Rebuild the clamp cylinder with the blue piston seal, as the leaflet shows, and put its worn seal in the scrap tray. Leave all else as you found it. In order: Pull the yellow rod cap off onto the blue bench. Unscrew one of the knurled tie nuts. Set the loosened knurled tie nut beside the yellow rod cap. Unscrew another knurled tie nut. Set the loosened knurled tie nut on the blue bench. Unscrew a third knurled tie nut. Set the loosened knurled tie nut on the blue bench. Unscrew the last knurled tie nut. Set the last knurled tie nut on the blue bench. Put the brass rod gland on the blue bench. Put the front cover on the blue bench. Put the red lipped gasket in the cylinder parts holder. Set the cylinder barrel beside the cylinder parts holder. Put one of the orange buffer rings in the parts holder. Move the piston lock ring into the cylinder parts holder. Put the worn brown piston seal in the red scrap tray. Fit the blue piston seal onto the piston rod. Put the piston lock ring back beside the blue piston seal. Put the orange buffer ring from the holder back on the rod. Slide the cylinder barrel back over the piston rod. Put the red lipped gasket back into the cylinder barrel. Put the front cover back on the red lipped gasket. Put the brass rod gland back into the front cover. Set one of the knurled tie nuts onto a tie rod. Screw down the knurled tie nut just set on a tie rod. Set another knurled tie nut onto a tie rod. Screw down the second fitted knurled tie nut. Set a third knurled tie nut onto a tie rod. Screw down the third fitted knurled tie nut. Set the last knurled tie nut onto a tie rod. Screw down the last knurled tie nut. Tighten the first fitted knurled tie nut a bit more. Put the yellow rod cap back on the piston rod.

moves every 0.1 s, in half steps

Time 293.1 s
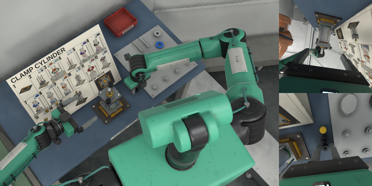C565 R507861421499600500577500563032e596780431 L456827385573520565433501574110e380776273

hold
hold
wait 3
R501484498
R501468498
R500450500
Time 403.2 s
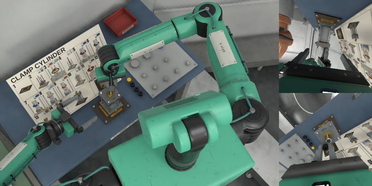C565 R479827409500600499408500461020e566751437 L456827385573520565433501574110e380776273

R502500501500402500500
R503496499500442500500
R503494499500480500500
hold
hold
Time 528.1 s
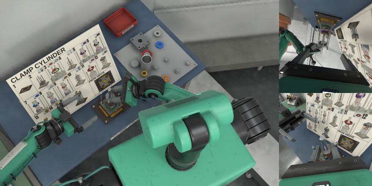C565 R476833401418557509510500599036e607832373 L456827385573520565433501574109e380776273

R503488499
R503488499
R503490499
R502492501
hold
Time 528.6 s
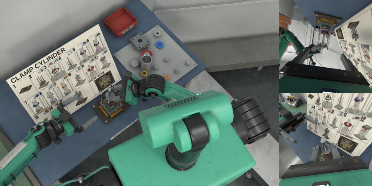C565 R476830401418557509510500599036e606832374 L456827385573520565433501574109e380776273

R503496499
hold
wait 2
R503498499
R503496499
R503494499
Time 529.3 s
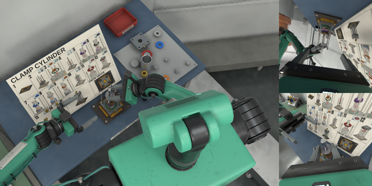C565 R476830401418557509510500599036e606832375 L456827385573520565433501574109e380776273

R503492499
R503490499
R503486499
R503486499
R503488499
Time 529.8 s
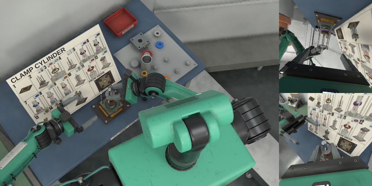C565 R476827401418557509510500599036e605832375 L456827385573520565433501574109e380776273

R503488499
R503486499
R503486499
R503486497
R503488497
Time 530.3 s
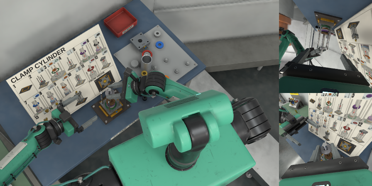C565 R477824400418557509510500599036e604832376 L456827385573520565433501574109e380776273

R504488499
R504488501
R502490501
R501490498
R501486498
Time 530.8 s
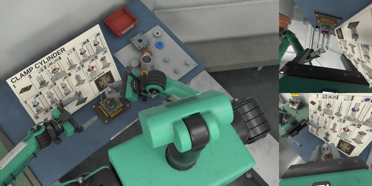C565 R477822401418557509510500599036e604831377 L456827385573520565433501574109e380776273

R503486499
R503486499
R503486499
R503486499
R501486498
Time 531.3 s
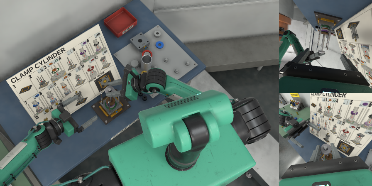C565 R477819401418557509510500599036e602831379 L456827385573520565433501574109e380776273

R501486498
R501486498
R502488501
R504488501
R504488499
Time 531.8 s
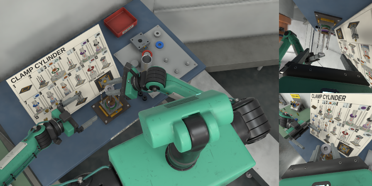C565 R476816401418557509510500599036e601831380 L456827385573520565433501574109e380776273

R503488499
R503486499
R503486499
R503488499
R501488498
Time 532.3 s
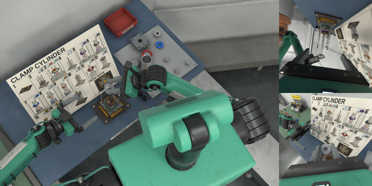C565 R476813401418557509510500599036e600830382 L456827385573520565433501574109e380776273

R501488496
R503490497
hold
R504496501
hold
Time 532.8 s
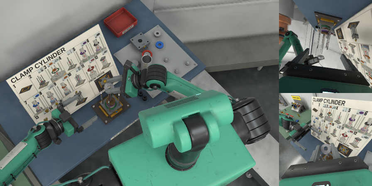C565 R476811401418557509510500599036e599830382 L456827385573520565433501574109e380776273

hold
hold
R511498504
R524498510500504500500
R539498522500506500500
R552496528500508500500
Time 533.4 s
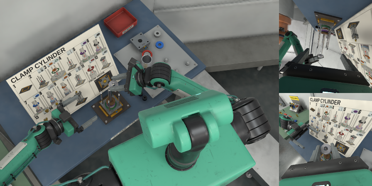C565 R482811404418557511513500599036e603829382 L456827385573520565433501574109e380776273

R563498532500510500500
R569502534500510500500
R571510535500510500500
R570516536500512500500
R568526536502516501500
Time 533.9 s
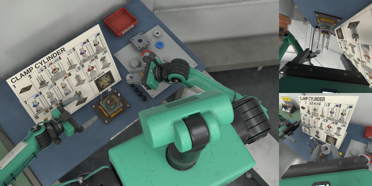C565 R499814414420557519523500597036e621825380 L456827385573521565433501574109e380776273

R567534533502518501500
R564542528500518500500
R561544525500518500500
R561548527500518500500 L501500498
R559550526500516500500
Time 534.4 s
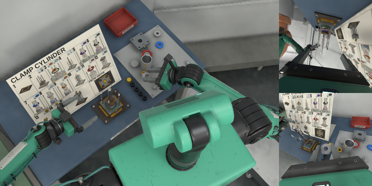C565 R516825422424557532538500592036e637821367 L456827385573521565433501574109e380776273

R556556523500516500500
R549562517501516498500
R536568512503512499500
R523570508
R514566503
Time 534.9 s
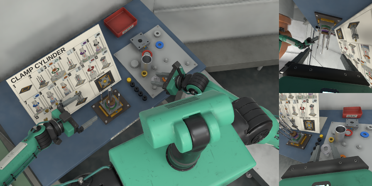C565 R525843426428557539547499588036e644820356 L456827385573521565433501574109e380776273

R506556500
R503542499
R501528498
R501512496
hold
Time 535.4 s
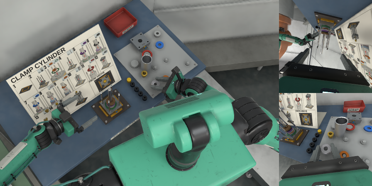C565 R526851425428557539547499588036e643820353 L456827385573521565433501574109e380776273

R503498499
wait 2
R501500498
hold
R501504498
R501506498
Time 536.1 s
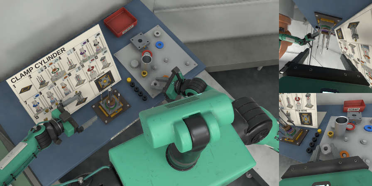C565 R526852426428557539547499588036e643820353 L456827385573521565433501574109e380776273

R501506496
R501506496
R501508496
R501506498
R503504499
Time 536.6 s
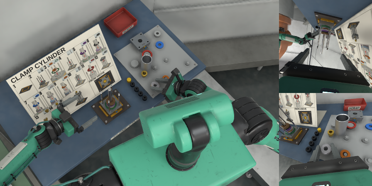C565 R526854425428557539547499588036e643821352 L456827385573521565433501574109e380776273

hold
R501500498
hold
R501500498499500502500
hold
hold
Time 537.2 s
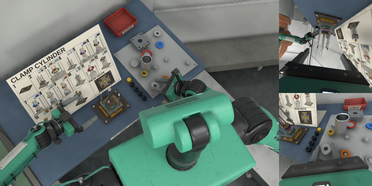C565 R526855425427556539547499588036e643821352 L456827385573521565433501574109e380776273

hold
R502502501
R500504500499500497500
R500504500
R499502497500500500500
hold
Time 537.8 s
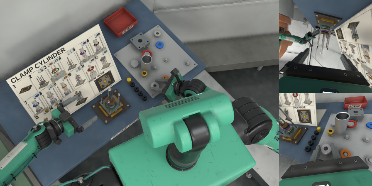C565 R525856425428557539547499588036e643821352 L456827385573521565433501574109e380776273

R501500498
hold
R501500498
hold
R503500499
R501500498
hold
R501500498
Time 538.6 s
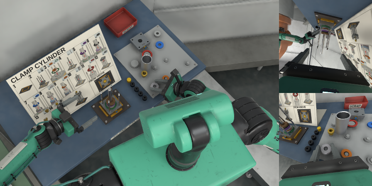C565 R525856425428557539547499588036e642821352 L456827385573521565433501574109e380776273

hold
R503502499
hold
R501498498
hold
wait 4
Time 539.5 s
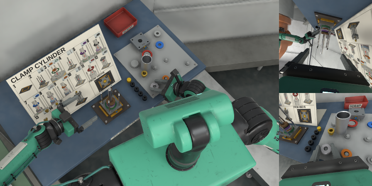C565 R525856425428557539547499588036e642821352 L456827385573521565433501574109e380776273

R503498499500500500514
R503498499500500500507
hold
hold
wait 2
R501490498
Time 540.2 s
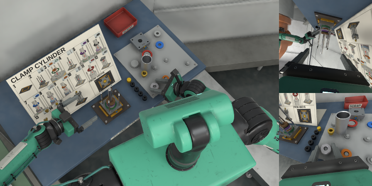C565 R525856425428557539547500588043e643821352 L456827385573521565433501574109e380776273

R501478498
R499460497
R496450494500498500500
R486450480500492500500
R474456464500486500500
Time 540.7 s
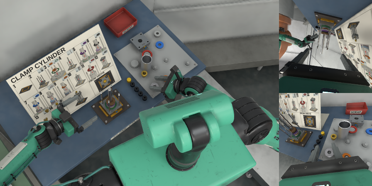C565 R523846422426557536544499590043e643821354 L456827385573521565433501574109e380776273

R460468450500480500500
R452480443500474500500
R453486440501472503500
R456490437499472502500
R456492437500472500500
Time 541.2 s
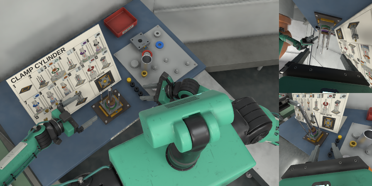C565 R511841407420557518522499598043e640821360 L456827385573521565433501574109e380776273

R450494441500472500500
R443502457500480500500e458518530
R437510474500490500500
R441514488
R451514496
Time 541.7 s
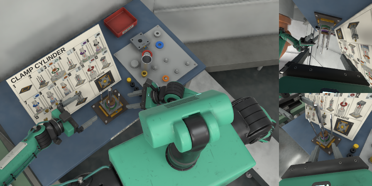C565 R495844399418557509510499599043e629827365 L456827385573521565433501574109e380776273

R462512500
R475508500
R488504498
hold
hold
hold
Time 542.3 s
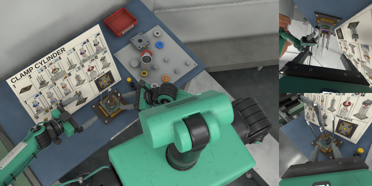C565 R490845399418557509510499599043e622830365 L456827385573521565433501574109e380776273

hold
R498500499
R494500500
R487498500
R483498501
R477500501
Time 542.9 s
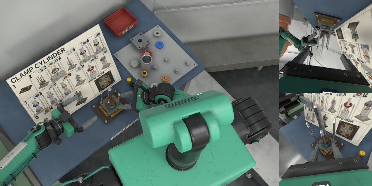C565 R487846399418557509510499599043e619831365 L456827385573521565433501574109e380776273

R475500500
R478500501
R485498501
R489496501
hold
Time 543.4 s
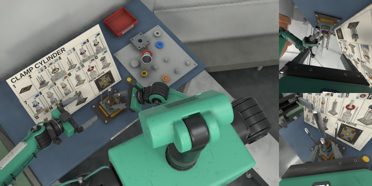C565 R482845400418557509510499599043e613833366 L456827385573520565433501574109e380776273

R498498499
hold
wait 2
R502498501499500502500
R499498502
R497496501
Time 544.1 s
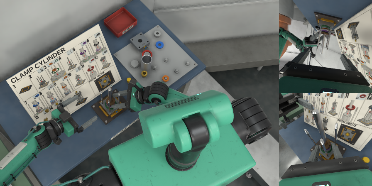C565 R481846400418557509510500599043e613833366 L456827385573520565433501574109e380776273

R496494501
R494496500
R492498499
R491498501
R490498503
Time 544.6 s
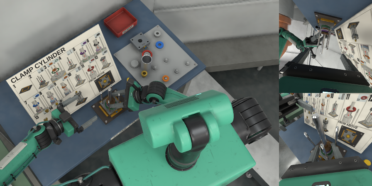C565 R479845400418557508510500599043e610834366 L456827385573520565433501574109e380776273

R491498501
R494500500
R496500499
R498500499
R498498499
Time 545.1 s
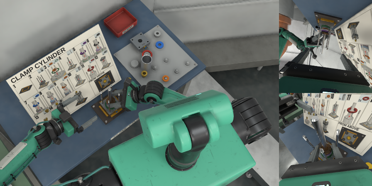C565 R477845401418557508510500599043e608834367 L456827385573520565433501574109e380776273

hold
R503498499
hold
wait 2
R503498499500500500496
hold
